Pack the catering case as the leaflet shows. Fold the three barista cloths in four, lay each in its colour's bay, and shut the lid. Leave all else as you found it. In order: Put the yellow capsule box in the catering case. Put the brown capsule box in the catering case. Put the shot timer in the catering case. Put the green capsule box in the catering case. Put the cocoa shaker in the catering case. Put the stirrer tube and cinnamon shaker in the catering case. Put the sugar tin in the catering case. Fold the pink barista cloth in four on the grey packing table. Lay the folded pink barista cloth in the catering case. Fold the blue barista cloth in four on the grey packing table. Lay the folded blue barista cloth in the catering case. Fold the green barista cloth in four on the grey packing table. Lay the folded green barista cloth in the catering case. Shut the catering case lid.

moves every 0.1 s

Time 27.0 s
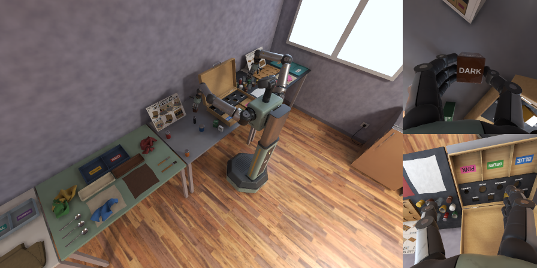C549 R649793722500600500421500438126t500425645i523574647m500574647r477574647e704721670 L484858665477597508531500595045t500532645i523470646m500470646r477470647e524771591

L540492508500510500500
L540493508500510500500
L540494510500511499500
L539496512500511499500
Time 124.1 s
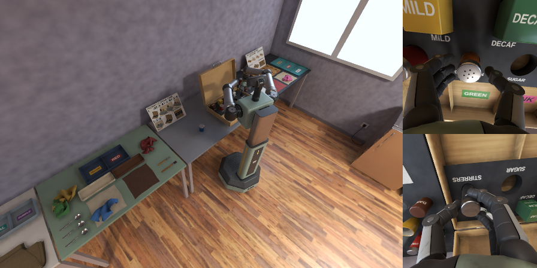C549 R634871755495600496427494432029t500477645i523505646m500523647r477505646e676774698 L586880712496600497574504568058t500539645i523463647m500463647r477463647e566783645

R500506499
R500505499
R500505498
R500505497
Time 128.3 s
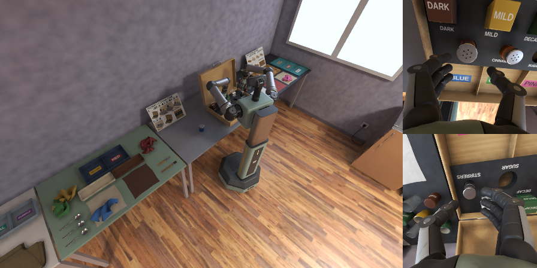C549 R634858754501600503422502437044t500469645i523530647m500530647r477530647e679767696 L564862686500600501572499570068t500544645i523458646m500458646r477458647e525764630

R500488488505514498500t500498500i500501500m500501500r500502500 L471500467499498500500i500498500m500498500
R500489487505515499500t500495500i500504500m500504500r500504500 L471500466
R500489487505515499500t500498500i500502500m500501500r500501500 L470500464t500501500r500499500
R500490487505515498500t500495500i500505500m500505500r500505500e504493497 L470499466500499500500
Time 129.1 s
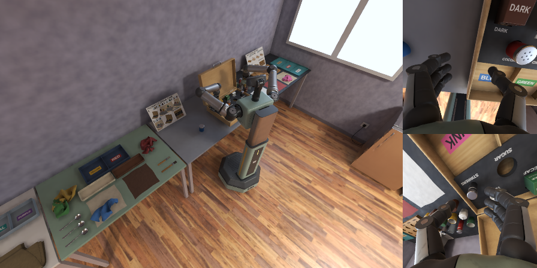C549 R635850744510598517403513480056t500463645i523536647m500536646r477536646e686760693 L539861658500600501568499573072t500546645i523456646m500456646r477456647e498763605

R500490486506515498500t500498500i500501500m500501500r500501500e494486496 L471498469500498500500t500502500m500498500
R500490486505515499500t500495500i500505500m500504500r500504500e493489496 L471500468
R500490487505516499500t500498500i500501500m500501500r500501500e491488496 L471501469500498500500i500499500r500498500
R500490488505516498500t500495500i500505500m500505500r500505500e488486496 L473502468
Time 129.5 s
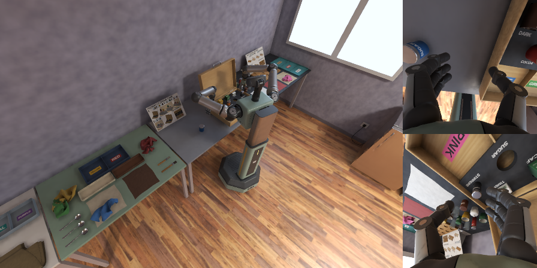C549 R635846739517596522401516505062t500459645i523539647m500539646r477539646e685754691 L526862645501600501566499575075t500547645i523455646m500455646r477455647e489765588

R500490488505515498500t500499500i500501500m500501500r500502500e486485496 L475502466499498501500t500501500i500498500m500499500
R501490488506515498500t500496500i500504500m500504500r500505500e487488496 L475501465499497501500t500501500
R502489488506515498500t500499500i500501500m500501500r500501500e487488495 L475501466500497500500t500502500m500498500r500499500
R502489488505515499500t500495500i500505500m500505500r500504500e484485494 L475502466500498500500
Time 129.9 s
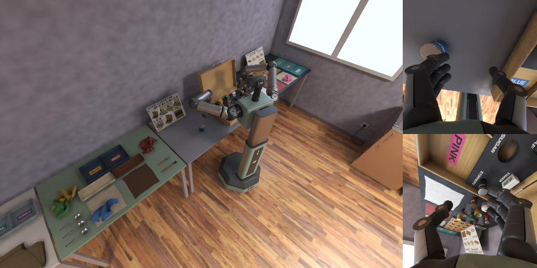C549 R635842734524594525406517529068t500457645i523542647m500542646r477542647e680747688 L515863630500600501564499577077t500548645i523453646m500454646r477454647e483768570

R502490488505516499500t500498500i500501500m500501500r500501500e482484493 L474503465500498500500i500499500r500498500
R501491488505516498500t500495500i500504500m500504500r500504500e481485492 L474503466500497500500
R501491488505515498500t500499500i500501500m500501500r500501500e481487492 L477505468499497500500r500499500
R502490489506515498500t500496500i500504500m500504500r500504500e483489493 L481507473499498501500
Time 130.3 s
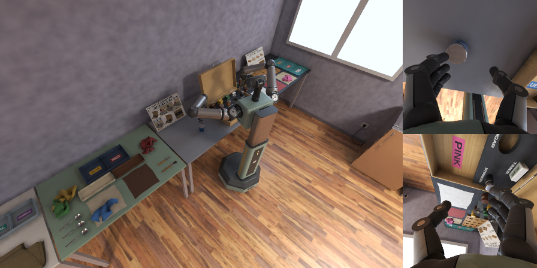C549 R636837729533591526416516552074t500454645i523545647m500545647r477545647e674740684 L504865615501600501561499580078t500549645i523453647m500453646r477453647e482775550

R502490490506515498500t500499500i500501500m500501500r500501500e483489493 L486508479
R502491490505515499500t500495500i500505500m500504500r500504500e481489492 L492509485
R501491490505515499500t500499500i500501500m500501500r500501500e480488490 L495508491
R501491489505516498500t500495500i500504500m500504500r500504500e478488489 L498505496
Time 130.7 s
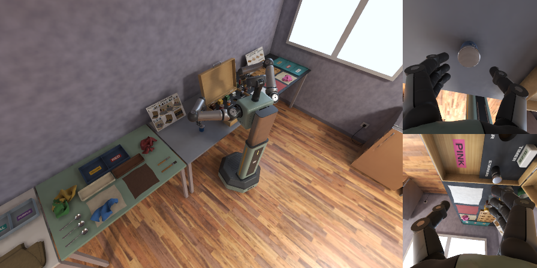C549 R636834725541588525431512571079t500451645i523548647m500547647r477547647e667735680 L500869609500600500560500580078t500549645i523453647m500453646r477453647e482780542

R501490488505516498500t500499500i500501500m500501500r500501500e479489489
R502490489505515499500t500496500i500504500m500504500r500504500e483492491
R503490489506515499500t500499500i500501500m500501500r500501500e484493491
R502491489506515498500t500496500i500504500m500504500r500504500e481493489
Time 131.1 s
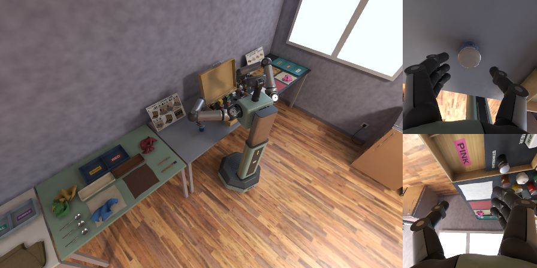C549 R637829720548585522450506586084t500449645i523550647m500550647r477550647e659730675 L500869609500600500560500580078t500549645i523453647m500453646r477453647e482780542

R501491489505515498500t500499500i500501500m500501500r500501500e480494489
R501492491504514499500t500496500i500504500m500504500r500504500e485496492 L501499499
R502493492504511499500t500499500i500501500m500501500r500501500
R503496494503508499500t500496500i500504500m500504500r500504500
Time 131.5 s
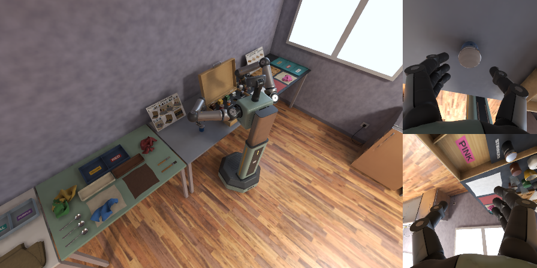C549 R637826716554582518467501594089t500446645i523553647m500553647r477552647e654728671 L500869609500600500560500580078t500549645i523453647m500453646r477453647e482780542

R503497496502505500500t500493500i500506500m500506500r500506500
R502498497500503500500t500490500i500510500m500510500r500510500
Rt500489500i500511500m500511500r500511500
R501500499500500500500t500490501i500512500m500512500r500512500
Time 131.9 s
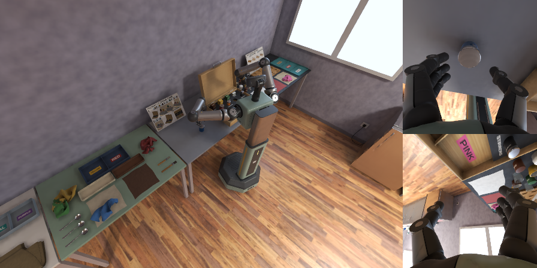C549 R637826716555582516471500596109t500437645i523563647m500563647r477563647e653728671 L500869609500600500560500580078t500549645i523453647m500453646r477453647e482780542

Rt500488500i500510500m500512500r500512500
Rt500489500i500509500m500508500r500508500
Rm500505500r500505500
R502500500 L502499500
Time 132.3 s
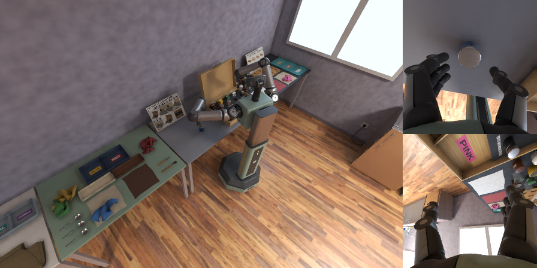C549 R637826716555582517470500596126t500425645i523574647m500574647r477574647e653728671 L500869609500600500560500580078t500549645i523453647m500453646r477453647e482780542

R503500501 L503499502
hold
hold
R502500499
hold
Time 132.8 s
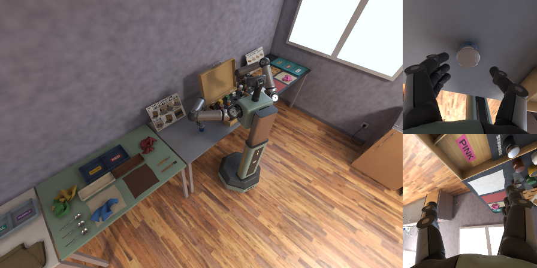C549 R638826716555582517470500596126t500424645i523574647m500574647r477574647e653728672 L501869610500600500560500580078t500549645i523453647m500453646r477453647e482780543

hold
L500503499
L499508499
L498514500
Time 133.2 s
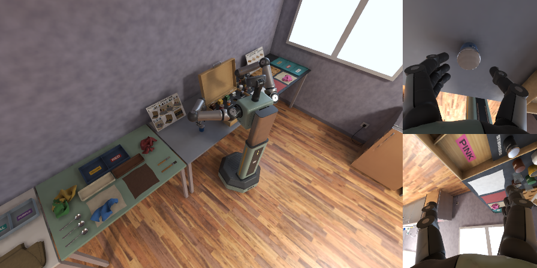C549 R638826716555582517470500596126t500424645i523574647m500574647r477574647e653728672 L500872610500600500560500580078t500549645i523453647m500453646r477453647e482780543

L498518500t500499500i500501500m500501500r500501500
L499519500
L500519499t500498500i500502500m500502500
L501517499t500497500r500501500
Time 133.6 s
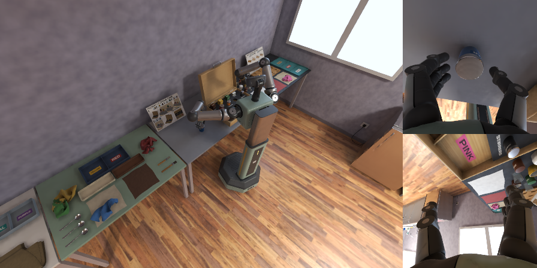C549 R638826716555582517470500595126t500424645i523574647m500574647r477574647e653728672 L499881610500600500560500580077t500548645i523454646m500454646r477453647e481782545

L501514500t500494500i500503500m500503500r500503500
L501509500t500501500i500501500m500501500r500501500
L502505499t500497500i500503500m500503500r500502500
L501502500t500502500i500499500m500499500
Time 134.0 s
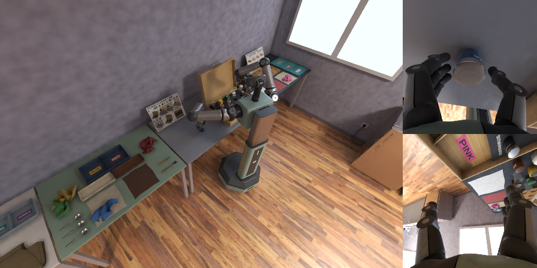C549 R638826716555582517470500596126t500424645i523574647m500574647r477574647e653728672 L499885610500600500560500580072t500546645i523456646m500456646r477455647e481783546

L501500500t500501500
Li500499500m500499500
hold
Lt500499500i500502500m500502500r500502500
Lt500495500i500505500m500505500r500505500
hold
Li500505500m500505500r500505500
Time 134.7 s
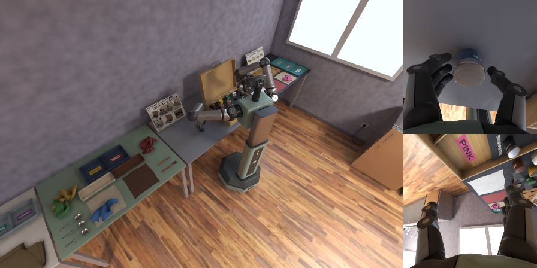C549 R638826716555582517470500596126t500424645i523574647m500574647r477574647e653728672 L499885610500600500560500580068t500544645i523458647m500458646r477459647e481783546

Lt500495500i500505500m500505500r500505500
Lt500495500i500505500m500505500r500505500
L501499499i500505500m500505500r500505500
Lt500495500i500505500m500505500r500505500
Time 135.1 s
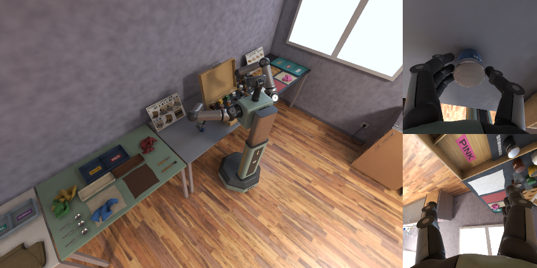C549 R638826716555582517470500596126t500424645i523574647m500574647r477574647e653728672 L499885610500600500560500580058t500539645i523464647m500463647r477464647e481783546

Lt500495500i500505500m500505500r500505500
Lt500495500i500505500m500499500r500505500
Lt500500499i500505500m500499500r500505500
Lt500501500i500505500r500505500
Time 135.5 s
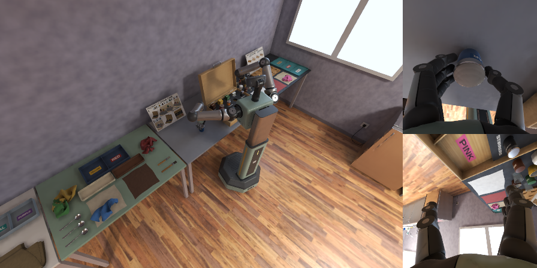C549 R638826716555582517470500596126t500424645i523574647m500574647r477574647e653728672 L499885610500600500560500580055t500536645i523469647m500463647r477469647e481783546

Li500505500r500505500
Li500505500r500500499
Li500505500
L501497500i500505500r500499500
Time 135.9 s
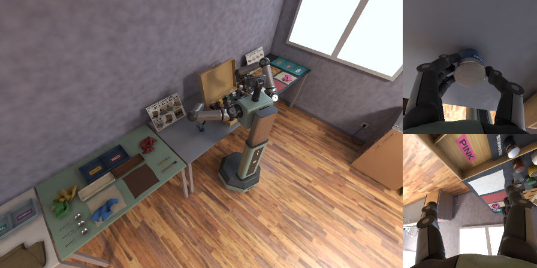C549 R638826716555582517470500596126t500424645i523574647m500574647r477574647e653728672 L499885610500600500560500580057t500538645i523474647m500463647r477470646e481783546

L501491500i500505500
L502483500t500495499i500502499m500502500r500502500
L503471500t500489498i500502499m500505499r500506499
L504462500t500485497i500503498m500507499r500509498
